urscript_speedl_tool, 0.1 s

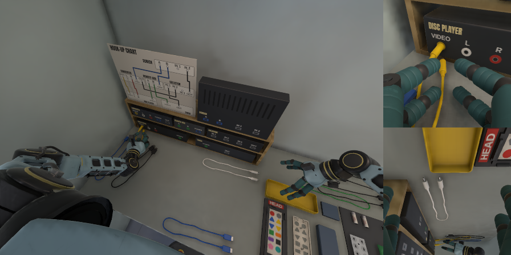R 375 598 254, -47 87 18, -36 0 -93, 112, tips 19 -66 131, 19 66 131, -19 66 131, -19 -66 131. L -275 676 523, -3 30 95, 100 0 3, 14, tips 19 15 131, 19 -15 131, -19 -14 131, -19 15 131. Base. Head 26 49. Camera 1520, 0 75 66, 100 0 0

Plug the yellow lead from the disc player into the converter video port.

speedl(in_tool([0.000, 0.000, 0.000, 0.00, 0.00, 0.00]), a=5) # right
rq_move(0) # right
set_thumb([0.000, 0.000, 0.000]) # right
set_index([0.000, 0.000, 0.000]) # right
set_middle([0.000, 0.000, 0.000]) # right
set_ring([0.000, 0.000, 0.000]) # right
speedl(in_tool([-0.011, -0.002, 0.020, 0.00, 0.00, 0.00]), a=5) # left
rq_move(224) # left
set_thumb([0.000, 0.000, 0.000]) # left
set_index([0.000, 0.000, 0.000]) # left
set_middle([0.000, 0.000, 0.000]) # left
set_ring([0.000, 0.000, 0.000]) # left
set_base([0.000, 0.000, 0.00])
set_head([0.00, 0.00])
